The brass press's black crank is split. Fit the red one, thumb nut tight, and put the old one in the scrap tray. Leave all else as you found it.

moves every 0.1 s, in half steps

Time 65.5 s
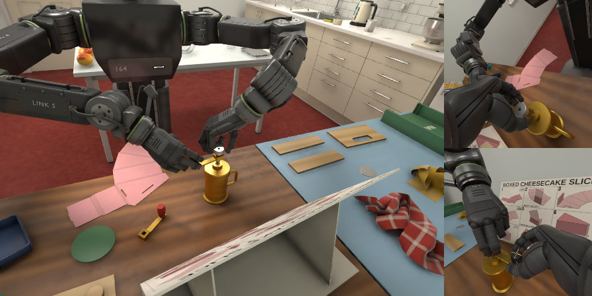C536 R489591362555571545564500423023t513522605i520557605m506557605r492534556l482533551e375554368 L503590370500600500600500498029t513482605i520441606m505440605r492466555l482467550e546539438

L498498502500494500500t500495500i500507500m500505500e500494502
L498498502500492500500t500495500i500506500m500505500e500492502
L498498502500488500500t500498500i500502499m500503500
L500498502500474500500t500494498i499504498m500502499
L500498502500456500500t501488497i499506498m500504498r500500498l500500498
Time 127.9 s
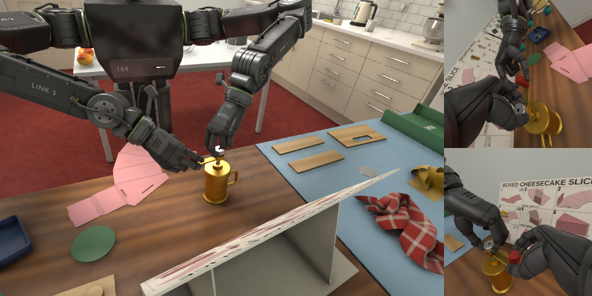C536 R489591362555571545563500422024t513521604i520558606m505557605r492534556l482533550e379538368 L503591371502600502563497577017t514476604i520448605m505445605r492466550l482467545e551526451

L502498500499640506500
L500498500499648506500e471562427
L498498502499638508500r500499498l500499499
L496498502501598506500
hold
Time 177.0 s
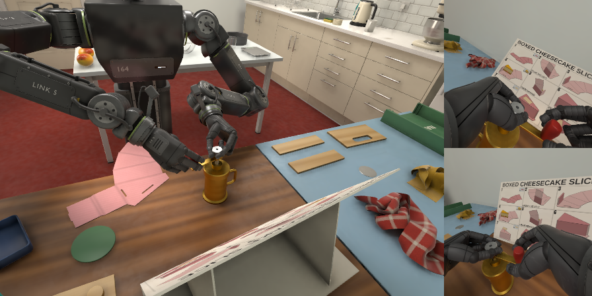C536 R489592362555571545563500422025t513521605i520558606m505559606r492534556l482533550e379537368 L502593367476542413404500527000t514473603i515458603m505462556r492466553l482467548e533603466

L498496502502510500500t503468484i505524484m500499498r500500498
Rm500498499 L498498502502524500500t503465481i506527481r500500498l500500498
L498498502502538500500t505461476i507530476r500500498l500500498
L498498502500546500500t505462476i507531476r500500498
L498498504500548500500t505463477m500502500r500500498l500500498
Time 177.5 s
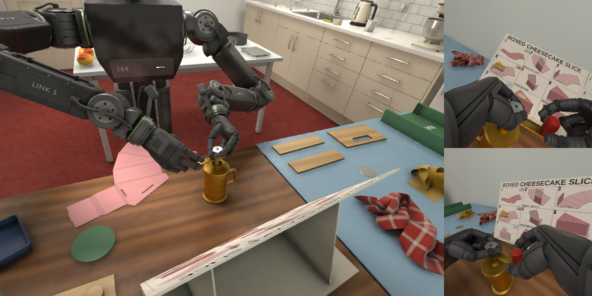C536 R489591362555571545563500422024t513521605i520558606m505558605r492534556l482533550e379537368 L501593367459543419411500545000t514471602i515459602m505459554r492466550l482467545e539599470

L498496504500550500500i507530477r500500498l500499498
L498496504500550500500r500499498e556432530
L500496504500550500500
L498496504500550500500
Rt499504499 L498498504500550500500
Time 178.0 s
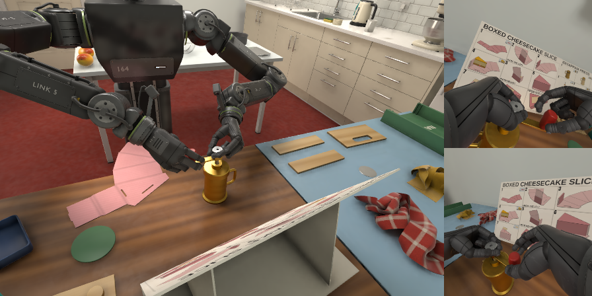C536 R489592362555571545563500422027t513518605i520558606m505557605r492534556l482533550e379537368 L500593367435543437430500572000t515470602i515459602m505460553r492465548l482466543e549587476

L498496504500550500500m500502500r499499499l500499499
Rt499506499 L499496506500550500500
L500494504500538502500
Rt499507499 L502494504500524502500
Rt499508499
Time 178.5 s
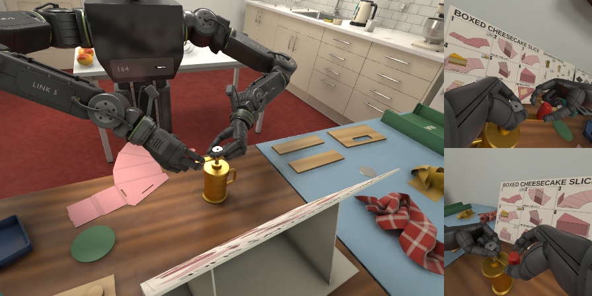C536 R489591362555571545563500422027t514518605i520558606m505557605r492534556l482533550e379537368 L499593368421542456451500587000t516470602i515459602m505460552r491465547l482465543e555574476

Rt499508498 L501496506
Rt498508498
Rt498508498
hold
Rt497507499
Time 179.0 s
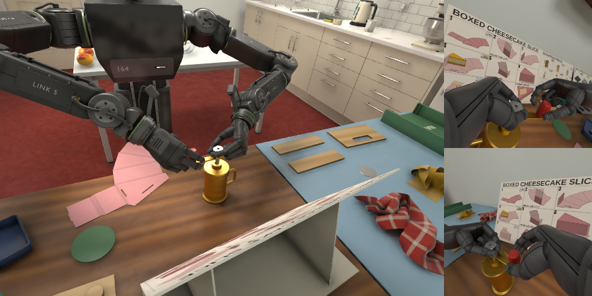C536 R489591362555571545563500422024t514521604i520558606m505557605r492534556l482533550e379537368 L500593368421542456452500588000t516470602i515459602m505460552r491465547l482465543e555573476

L495498505502512500500
L491500507502528500500
Rt497507498 L499500506502536498500e520416467
L502498504500534498500
L504496502500530498500
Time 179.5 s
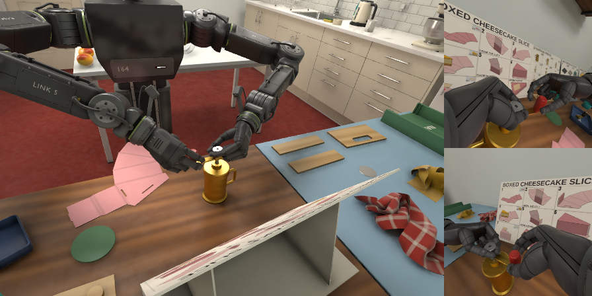C536 R489592362555571545563500423024t512521604i520558606m505557605r492534556l482533550e379537368 L499593369415543471468500595000t517470602i515459602m505461552r491465547l482465543e558564472

L500494502500530500500t501464477i506529478m500501501r500499499
Rt499506499 L496494502500536500500
L497494504498542502500
L497494506498534502500
hold
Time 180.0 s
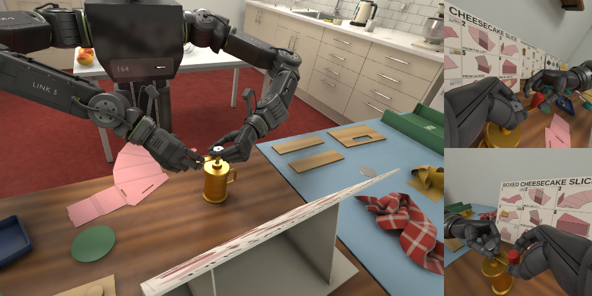C536 R489591362555571545563500423025t512520605i520558606m505557605r492534556l482533550e379537368 L499593369410543490488500599000t517471602i515459602m505461551r491464547l482465542e556568469

hold
L497496504500506500500
Rt499508498 L498496504
hold
hold
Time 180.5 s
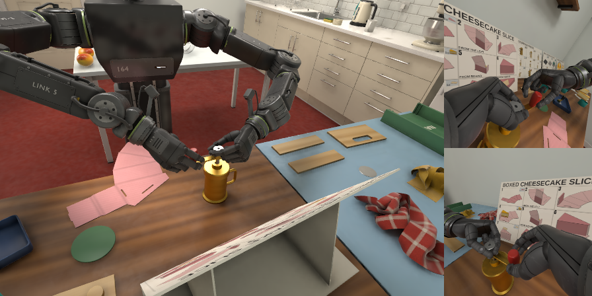C536 R489591362555571545563500423024t512521604i520558606m505557605r492534556l482533550e379537368 L499593369410542492491500600000t517471602i515460602m505461550r491464547l482465542e556569468

hold
Rt499505499i500503500m500503500 L507496505t500471485i504522486m501500502
R498498500t499498499i500508500m500508500 L515496504t499489496i501508496m500500501
R494494499t499490500i500513500m500514500 L525492505t500501500i500500501
R489488495t499484500i500515500m500515500 L535488506i500499500e505490505
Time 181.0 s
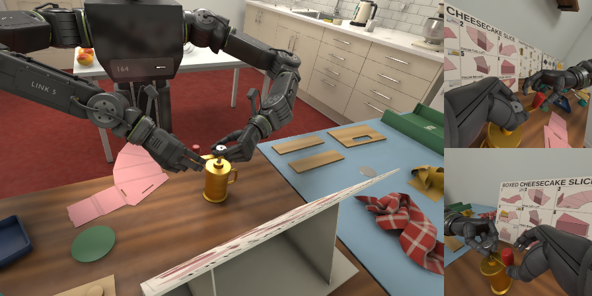C536 R489591362555571545563500422040t512515604i520568606m505568605r492534556l482533550e379537368 L502592370410542492492500600003t517474603i515457603m505461551r491464547l482465542e556569469

R476470485t500484500e487468506 L543476509t500500499
R461452475t501490500e469462510 L546460515t500500499i500499499
R442432471t501496500e441466515 L540434527t499504500i500492501m500501502r500500501l500500501
R428422474e425482517 L531414539t497513502i499480502m500501503r500503503l500501502
R430424484e424496517 L521412542t496514502i498478502m500501504r500501504l500502505
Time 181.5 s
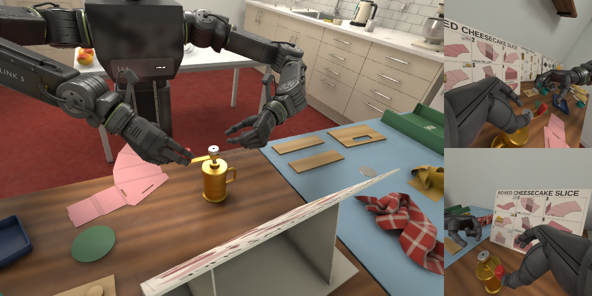C536 R480580356555571544563500422060t512503604i520576606m505575605r492534556l482533550e371531370 L510582374410543492492500600017t515482604i514444605m505462553r491466549l482466544e558564474

R439436493e435500516 L512424537t497509501i498485501m500501507r500501503l500501503
R459458497e459502511 L507450523m500501506r500500505
R478478501e479500507 L503472512m500501506l501500501
Lr500500504
Ll500500501
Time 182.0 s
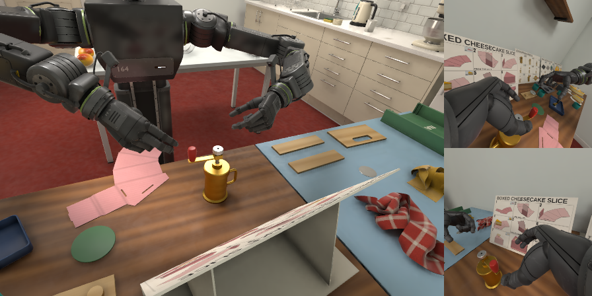C536 R473574356555571545563500422060t512503604i520576606m505575605r492534556l482533550e363530373 L511574378410543493492500600027t513488604i513434605m505464562r491466555l482467547e559559478

Lr500500501l500500501
Ll500500501
Ll500500501
Ll500500501
Ll500500501
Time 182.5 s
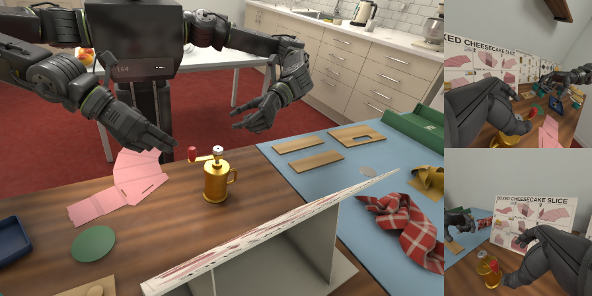C536 R473574356555571545563500422060t512503604i520576606m505575605r492534556l482533550e363530373 L511574378410543493492500600027t513488604i513434605m505464562r491466555l482467549e559559478

hold
Ll501500501
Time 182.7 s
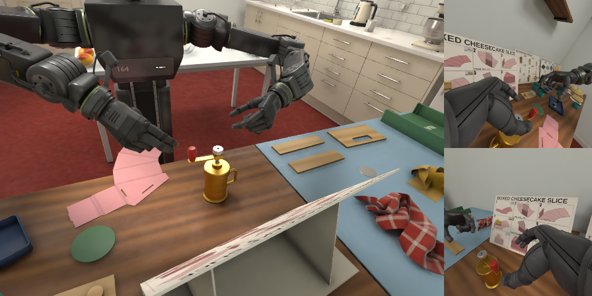C536 R473574356555571545563500422060t512503604i520576606m505575605r492534556l482533550e363530373 L511574378410543493492500600027t513488604i513434605m505464562r491466555l482467549e559559478

hold
hold
hold
hold
hold
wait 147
done
